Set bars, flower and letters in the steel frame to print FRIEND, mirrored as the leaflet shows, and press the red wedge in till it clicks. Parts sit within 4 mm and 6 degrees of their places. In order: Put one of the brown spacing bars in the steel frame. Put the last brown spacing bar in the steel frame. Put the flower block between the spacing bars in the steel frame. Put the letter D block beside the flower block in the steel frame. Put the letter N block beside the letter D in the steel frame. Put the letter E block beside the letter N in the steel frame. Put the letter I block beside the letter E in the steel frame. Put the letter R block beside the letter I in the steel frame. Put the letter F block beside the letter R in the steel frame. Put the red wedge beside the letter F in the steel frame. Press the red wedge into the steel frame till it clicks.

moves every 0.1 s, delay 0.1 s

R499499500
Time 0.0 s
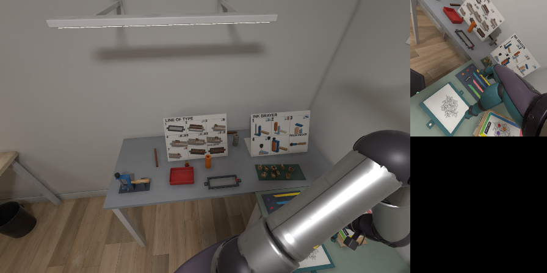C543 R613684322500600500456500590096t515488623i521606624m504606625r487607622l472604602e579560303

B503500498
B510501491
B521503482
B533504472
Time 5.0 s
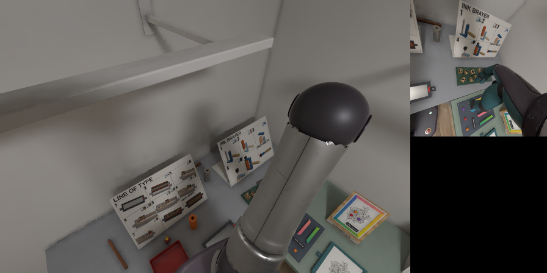C543 R565675349499599487510514599046t515516624i524577626m506578625r490540566l479539560e542539305

R425492514496506500500t500498500i500498500m500499500
R427493510497504501500t500508499i499494499m500494499r500500499l500501499
R428495507497503502500t500501500i500498500m500499500r500499500l500501500
R428496502498501503500t501511499i500494499m500495499r500500498l500500499
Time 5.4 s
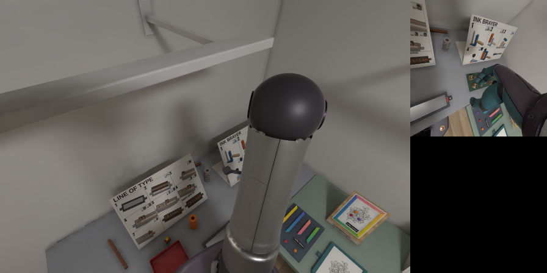C543 R536672355498598481519519596035t515522624i523572625m506572625r490540566l479539559e521535304

R429497497498500503500t500498500i500502500m501502500r500500501l500500501
R431498493i500502500
R433500489499500502500r500500501
R435502487500500502500
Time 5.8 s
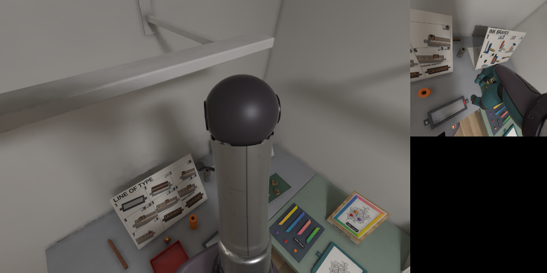C543 R515671355495598479519521596034t515523624i523572625m506572625r490540566l478539560e509535301

R436504484501500503500
R438506480
R437508477501500502500
R436511473502502501500
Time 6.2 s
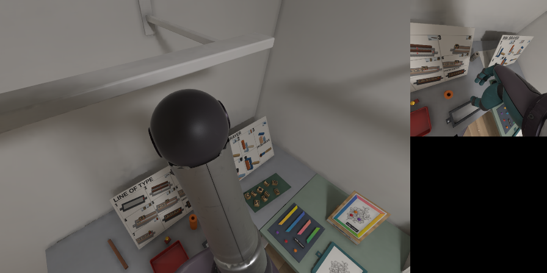C543 R493672350493598480519521596037t515521624i524573625m507573625r490540566l478539560e493537294

R433514469503503501500
R432517464504504500500
R431519461504505500500
R432522458505506499500e456536436
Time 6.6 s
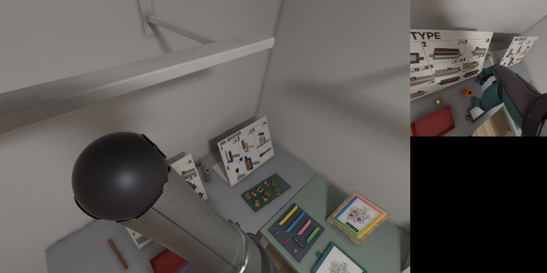C543 R471677340492598483522519596037t515521624i524573625m507573625r490540566l478539560e474544279

R433523457505507499500e463539437
R434525457506508498500e469542439
R435526457505508498500e474545444
R435528456505509497500e477548450
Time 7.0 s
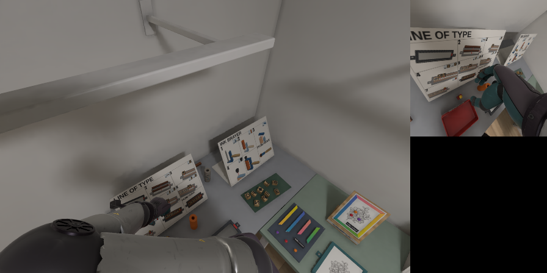C543 R447685327492599490530512594037t515521624i524573625m507573625r490540566l478539560e460557258

R436529457505510497500e479550458
R436531458505511497500
R437534460505512496500
R436538466504513496500
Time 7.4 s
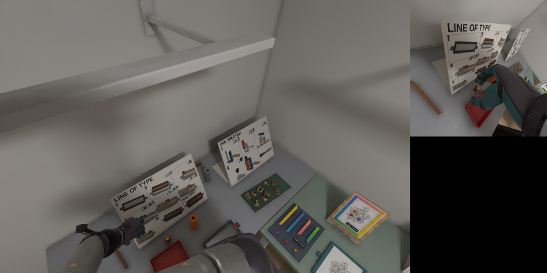C543 R425695313495600497542505591037t515521624i524573625m507573625r490540566l478539560e453574242

R437541475503515496500
R443546493502516497500
R452548509500516499500
R466547522498513500500
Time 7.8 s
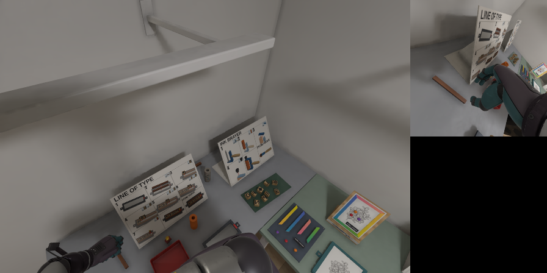C543 R404708303501600502557498582037t515521624i524573625m507573625r490540566l478539560e443596242

R479542526498509501500
R491534520498505502500
R497526512
R500515505
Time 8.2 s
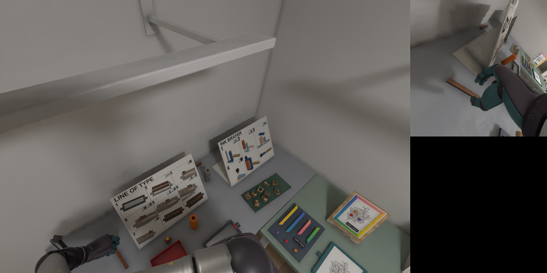C543 R395724310501600501567498574037t515521624i524573625m507573625r490540566l478539560e437615254

hold
R500501501
hold
hold
hold
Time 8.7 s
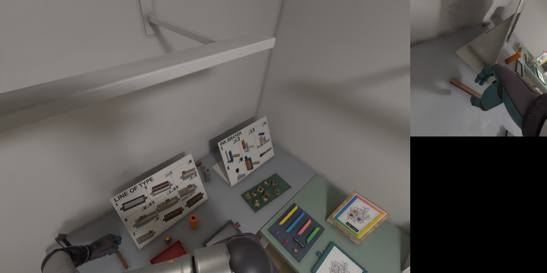C543 R394728312500600500567500574037t515521624i524573625m507573625r490540566l478539560e436618257

hold
hold
hold
R503498499
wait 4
R507508499500501500500t500502500i500499500m500499500l501500499
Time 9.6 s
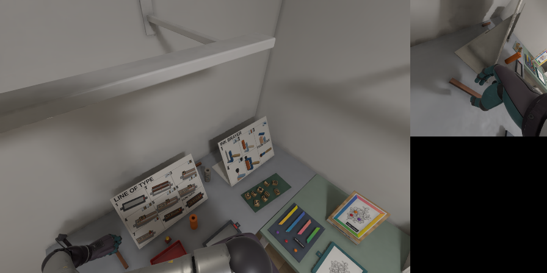C543 R394728312500600500567500574037t515521624i524573625m507573625r490540566l478539560e436618256

R512517499t500507499i500497499m499497499r500500498l501500498
R513524499t500502500i500499500m500499500r500500499l501500500
R510524499t500506499i500497499m500497499r500500499l500500499
R505520499t500500501i500500501m500500501r500500501l500500501
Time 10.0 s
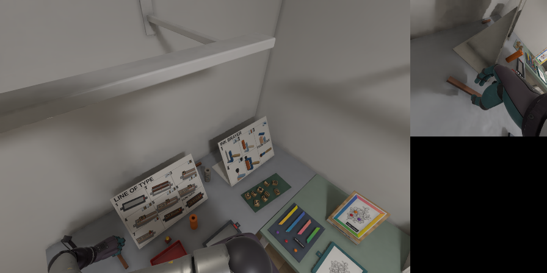C543 R397733311500600500568500573031t515525624i524571625m506572624r490540565l479539559e436620256

R503517500t500505499i500497500m500497500r500500499l500500499
R501511500t500496501i500501501m500500501r500500501l500500501
R502508500
hold
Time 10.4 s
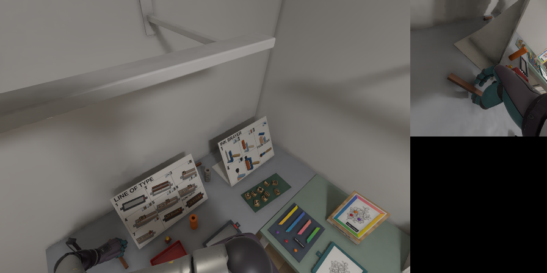C543 R398739311500600500568500573028t515526624i524570625m506570625r490540565l479539559e436625257

Rm500501500
hold
Rt500505500i500494500m500495500
Rm500495500
Rt500505500i500494500m500495500
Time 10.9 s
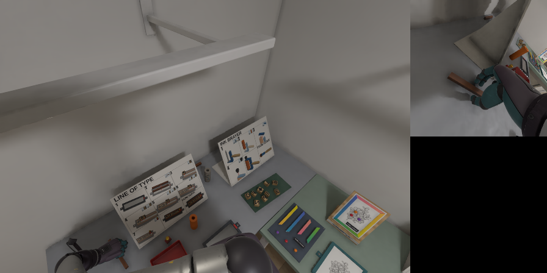C543 R398740311500600500568500573026t515526624i524566626m506567625r490540566l479539560e436626258

Rt500505500i500494500m500495500
Rt500504500i500494500m500495500
Rt500504500i500494500m500495500
Rt500504500i500493500m500495500
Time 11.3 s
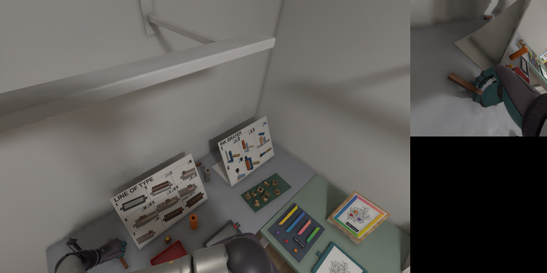C543 R398740311500600500568500573016t515531624i524561626m506562625r490540566l479539560e436626258

Rt500504500i500493500m500495500
Rt499500500i500498499m500495500
R501500500m500495500
R501498500t500506498i499494498m500499499
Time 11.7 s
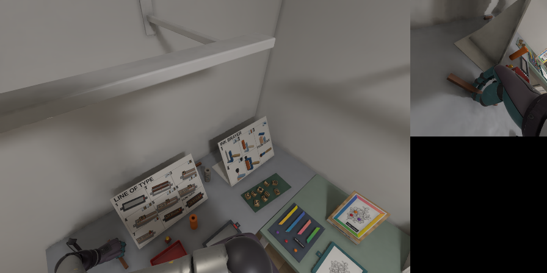C543 R398740311500600500568500573012t515531625i524557626m507557626r490540566l479539560e436626258

R501495500t501513496i499492498m499498498r500500498l500500498
R501489499t502518495i498490498m499495497r500500497
R501484499t503518495i498491497m499493497l501500497
R501479499t503517495r500500497
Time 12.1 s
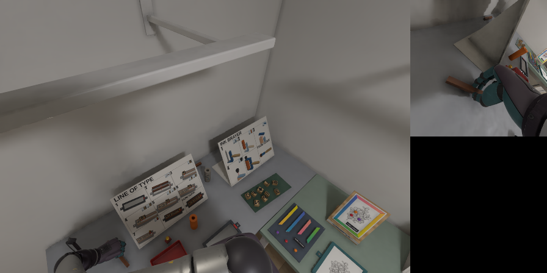C543 R398738311500600500568500573009t514533624i524556626m506558625r490540564l478539558e436625257

R502477500i498490496r500500497l501501498
R501480499l501500498
R501487500r500500497l500500498
hold
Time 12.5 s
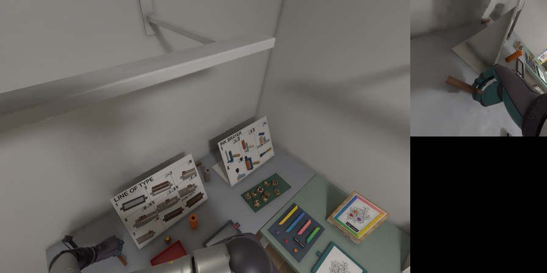C543 R398731311500600500568500574009t514533625i525555626m506558626r490540561l479540555e436618255

Rm500493496r500500497l500500498
hold
Rt504516495r500501498l500501498
R503493499
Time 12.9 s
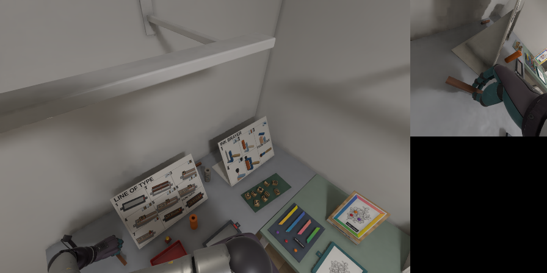C543 R398731311500600500568500573009t514533625i525555626m506558625r491540558l479540553e436618255

R504482499500501500500
R509468497500504500500r499501499l500501499
R517458494499509500500
R532455489499515500500
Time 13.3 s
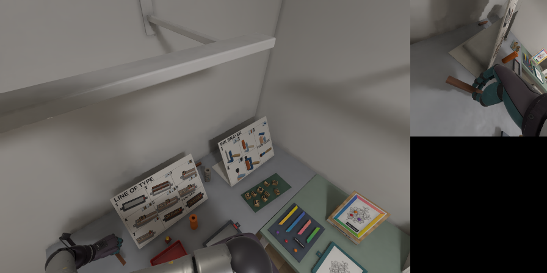C543 R400722311500600500571500571009t515532625i525555626m506557625r490541557l478541552e437610253

R547458485499521499500r500502499
R561465483499526499500
R571473483499530499500
R578481485499532499500
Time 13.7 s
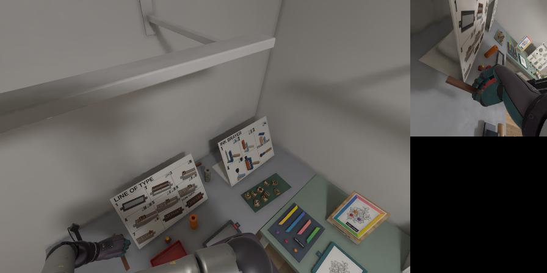C543 R415711306500600499585501553009t515532625i525555626m506557625r490543556l478542551e440598250

R582488488498532498500
R583494493498532498500e506476509
R583498499498531499500e503482517
R583500505498531499500e499486526
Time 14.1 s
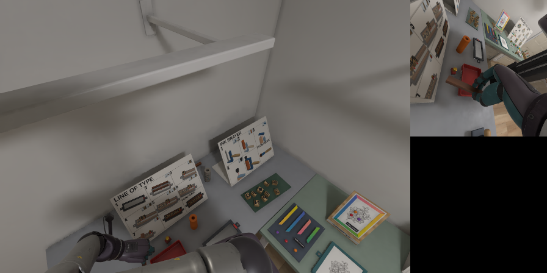C543 R445707303500600497599500513009t515532625i525555626m506557625r490543556l478542551e444584252

R583500510498531500500e497489537
R583500516498531500500
R582500521498531500500
R580501527499531500500
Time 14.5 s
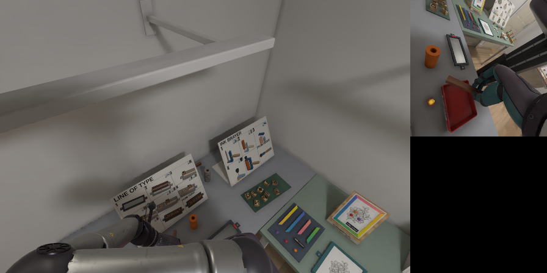C543 R473707307498600495597501477009t515532625i525555626m506557625r490543556l478542551e442581267

R577504531499532500500
R574510535499532500500
R570516538498532500500t504517495l500500499
R563525537499529500500
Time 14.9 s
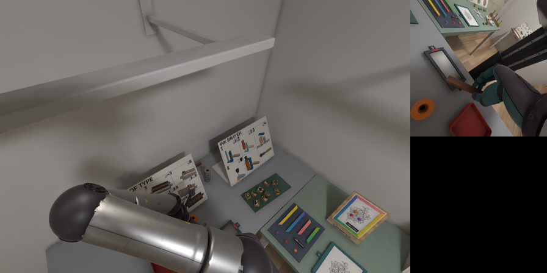C543 R495709317496600494584500446009t515532625i525555626m506557625r490543556l478542551e442583289

R553533534499526501500
R540540526500520501500
R527542518500514501500
R516538510500508500500
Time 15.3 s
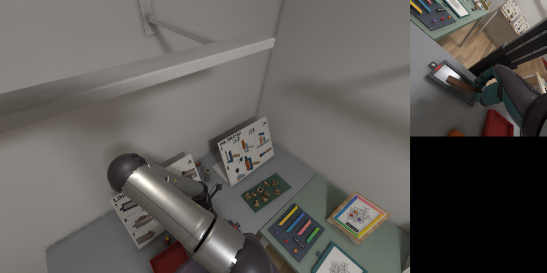C543 R512721328494600494565500424009t515532625i525555626m506557625r490543556l478541551e450596320

R508530505500504500500
R503519502
R502509500
hold
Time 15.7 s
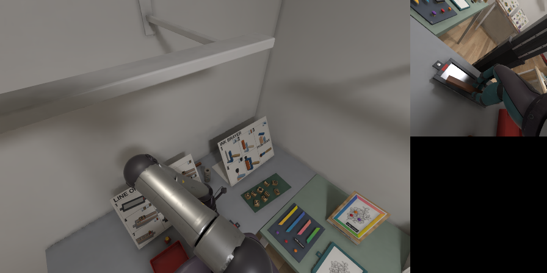C543 R515731330493600494561500421009t515532625i525555626m506557625r490543556l478541551e454607329

R501500499
hold
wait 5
R507505498499505499500
R512510497498509498500e507516511
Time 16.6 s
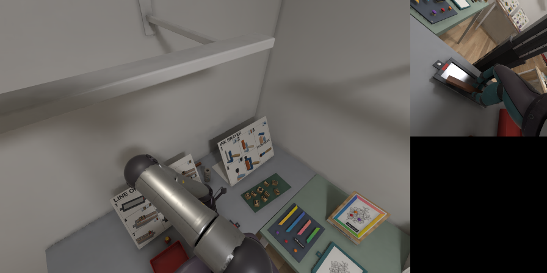C543 R515731330493600495561500421009t515532625i525555626m506557625r490543556l478541551e454607329

R513514497e508519512
R509513499i497490496m499494498e506516508
R505509500500501500500e504509505
R504505501e503506503
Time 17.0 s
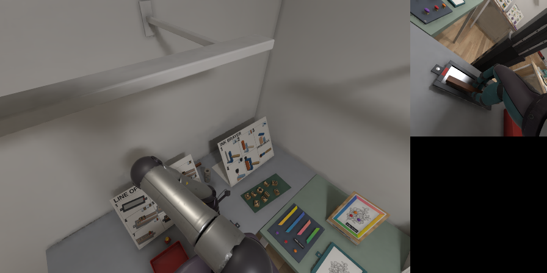C543 R518736329495600493554497416009t515532625i525555626m506557625r490543556l478541551e456613332

R504502502501501500500e501504501
R504502502502500499500e498505498
R502502500503500497500e495504494
R500504499503500495500
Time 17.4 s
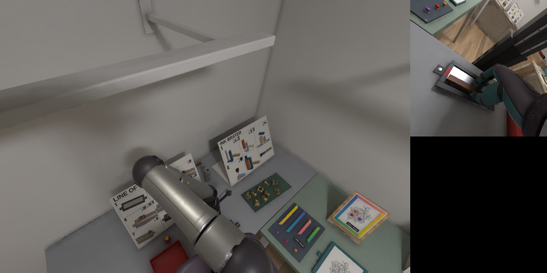C543 R519736330495600494554498416009t515533625i524556626m506557625r490543556l478541551e457614333

R500505499504500495500
R499502500504500495500
R498501501
R498501502
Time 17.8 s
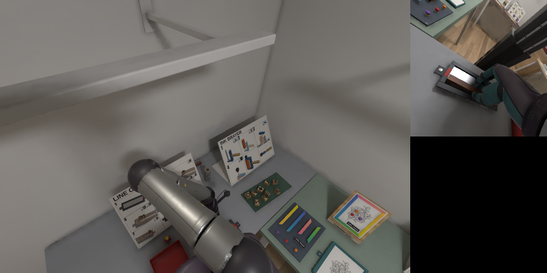C543 R519736330501600498554498416009t515533625i524556626m506557625r490543556l478541551e454614330

R498500503
R498500502t503513496i498492497m500496498
Rt501504499i499497499m500498499
Rt500499500i500501500m500501500
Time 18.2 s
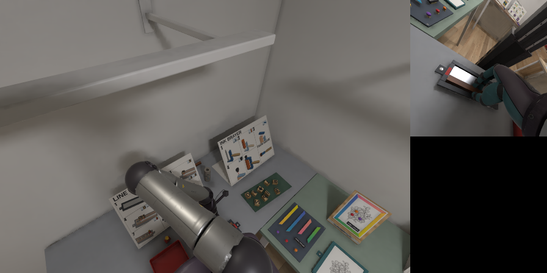C543 R518736331502600499554498416009t515533625i524556626m506558625r490543556l478541551e453615328

R500500500t500496500i500503500m500503500
Rt500495500i500505500m500505500
Rt500491500i500511499m500509500r500498504l500499503
Rt500492500m500507500r500499503
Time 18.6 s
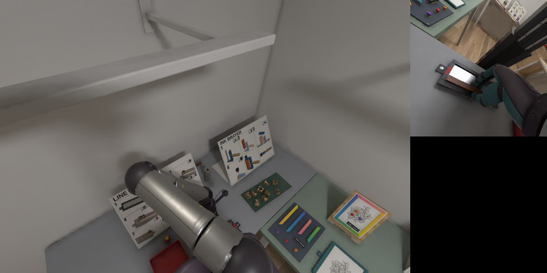C543 R517736331502600499554498416017t515529625i524560626m506562626r490543556l478541551e453614328

Rt500497500i500506500m500504500r500498507l501498506
Rt500502500i500501500r500500504l501499503
Rr500500504
Rt500503500r500500502l500500502
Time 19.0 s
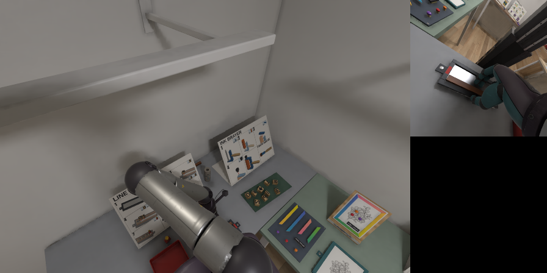C543 R517736331502600499554498416029t515524625i524568626m506567626r490541562l478539556e453615328

R501498501r500500502
R500496502r500500502
Rr500500502l500500502
Rr500499501
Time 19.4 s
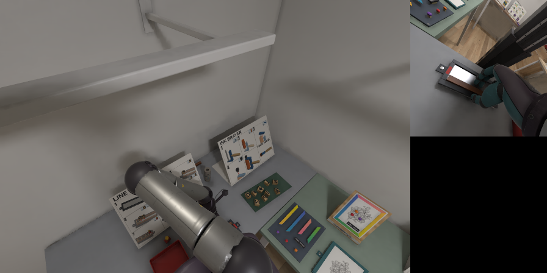C543 R517736331502600499554498416025t515527625i524567625m506567626r490541565l478539558e453614328

Rr500499501
Rl501500501
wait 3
R501500500
R501501500
hold
hold
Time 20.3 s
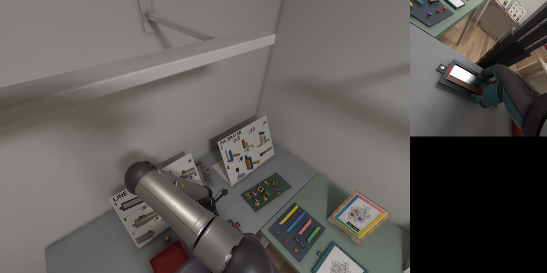C543 R517735332502600499554498416025t515527625i524567625m506567626r490540566l479539560e453614328

hold
R501491500
R501481501500499501500
R501468504500495501500
R501461508500491501500t500498500i500502500m500502500
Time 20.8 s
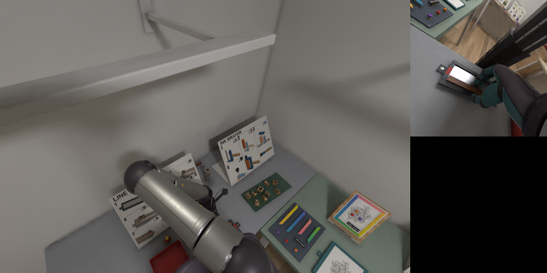C543 R517732332502600499554499416025t515527625i524567625m506567626r490540566l479539560e452609327

R502456516500485501500
R502455523500479501500
R503456533500472502500
R503457541499466502500
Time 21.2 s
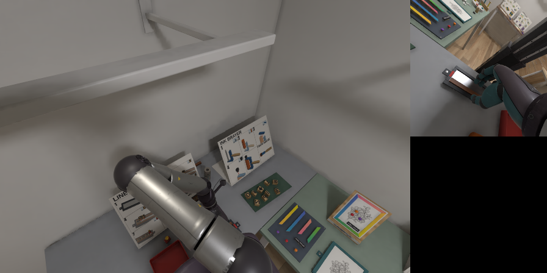C543 R517717338500600500569499427029t515525625i524569626m506569626r490540566l479539560e450597321

R501458551499461503500
R499458558499458503500
R495460564500456503500
R492463567500456502500
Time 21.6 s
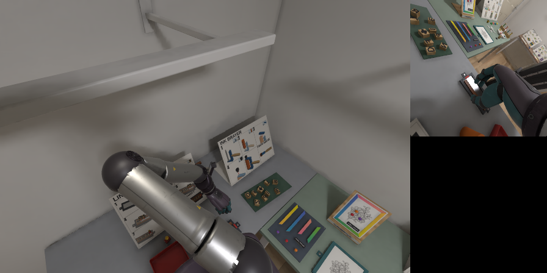C543 R517703355497600497594502465029t515525625i524569626m506569626r490540566l479539560e451587316

R488467570501456502500
R485471571501456501500
R481476571501456501500
R477482571500456501500
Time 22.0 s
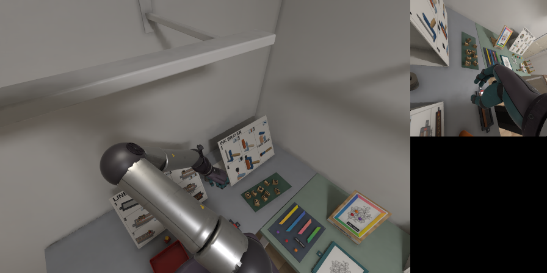C543 R513693376496600496599504511029t515525625i524569626m506569626r490540566l479539560e454581316

R475490570499457502500
R475498569497459503500
R477505563496463503500
R480510557495467502500
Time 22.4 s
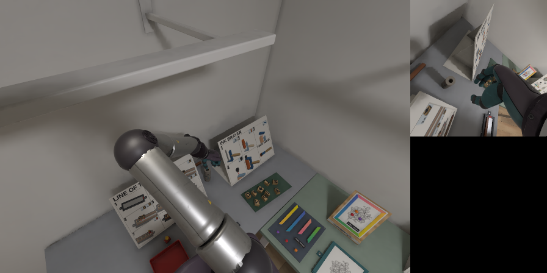C543 R505688400498600492581506558029t515525625i524569626m506569626r490540566l479539560e462576323

R481514551495469502500
R481518547495471501500
R481524544496471502500
R482530540498471503500
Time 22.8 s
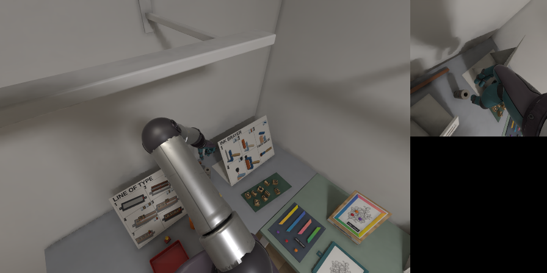C543 R498692418501599485554512584029t515525625i524569626m506569626r490540566l479539560e474578336

R488540536498472505500
R494548532498474505500
R500555528498478505500
R503557523498480504500
